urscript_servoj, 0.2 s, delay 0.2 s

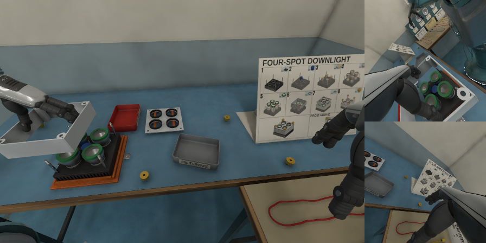R joints 119 28 -62 133 86 -115 99, 399 -93 250, 0 0 -100, 100 0 0, 96, tips 15 -12 123, 21 106 124, 4 106 125. L joints 89 121 -66 110 134 -82 -67, 294 488 166, -1 1 -100, -54 84 1, 96, tips 18 5 123, 21 -127 110, 5 -122 115. Torso joints 178. Base. Camera 201 39 438, 67 35 -66, 46 -89 0
servoj([2.0820, 0.4937, -1.0829, 2.3209, 1.5088, -2.0148, 1.7288]) # right
rq_move(0) # right
set_thumb([0.015, -0.012, 0.123]) # right
set_index([0.021, 0.106, 0.124]) # right
set_middle([0.004, 0.106, 0.125]) # right
servoj([1.5562, 2.1155, -1.1515, 1.9200, 2.3435, -1.4373, -1.1626]) # left
rq_move(0) # left
set_thumb([0.018, 0.005, 0.123]) # left
set_index([0.021, -0.127, 0.110]) # left
set_middle([0.005, -0.122, 0.115]) # left
set_torso([0.178])
set_base([0.000, 0.000, 0.0000])

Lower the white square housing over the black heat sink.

servoj([2.0818, 0.4944, -1.0822, 2.3219, 1.5091, -2.0143, 1.7292]) # right
servoj([1.5305, 2.0812, -1.1809, 2.0550, 2.2958, -1.2456, -1.0166]) # left
set_thumb([0.029, 0.056, 0.078]) # left
set_index([0.021, -0.143, 0.095]) # left
set_middle([0.001, -0.156, 0.088]) # left
set_base([0.000, 0.000, -0.0001])
